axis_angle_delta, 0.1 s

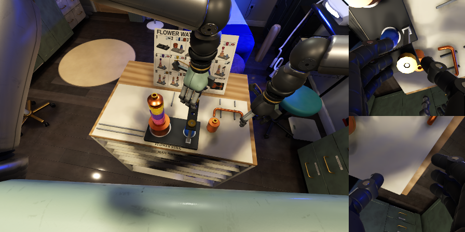R 445 -302 992, -1 0 -100, 42 -91 -1, 64, tips 0 -41 145, 23 40 146, 0 40 147, -23 40 147. L 480 -58 1081, 0 0 -100, 81 -58 0, 38, tips 0 28 145, 23 -26 146, 0 -27 146, -23 -26 147. Base. Head 3 58. Camera 125 1 1516, 53 3 -85, 5 -100 0

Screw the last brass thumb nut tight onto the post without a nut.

right position: 0.0 0.0 0.0; gripper: 6.4; thumb: 0.0 0.0 0.0; index: 0.0 0.0 0.0; middle: 0.0 0.0 0.0; ring: 0.0 0.0 0.0
left position: -0.1 0.0 0.0; rotation: 0.00 0.00 1.00 28.0; gripper: 3.8; thumb: 0.0 0.0 0.0; index: 0.0 0.0 0.0; middle: 0.0 0.0 0.0; ring: 0.0 0.0 0.0
base: 0.0 0.0 0.0
